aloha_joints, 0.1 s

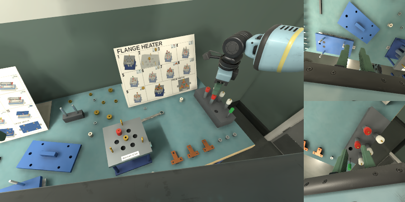R joints 109 49 -109 84 95 -75 -23, 527 -345 162, 0 -1 -100, 84 -54 0, 34. L joints 128 83 -112 125 94 -90 54, 341 397 251, 0 0 -100, 22 -98 0, 26. Torso joints 493. Base. Head -7 50. Camera 121 -10 612, 63 -8 -77, -12 -99 0
[2.242, 1.451, -1.956, 2.183, 1.640, -1.577, 0.944, 0.23, 1.895, 0.853, -1.909, 1.467, 1.657, -1.317, -0.410, 0.31, 0.493, 0.000, 0.000, 0.000, -0.121, 0.878]

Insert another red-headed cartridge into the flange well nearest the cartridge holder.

[2.242, 1.452, -1.956, 2.183, 1.640, -1.577, 0.944, 0.23, 1.885, 0.864, -1.904, 1.442, 1.650, -1.308, -0.459, 0.31, 0.493, 0.000, 0.000, 0.000, -0.122, 0.878]
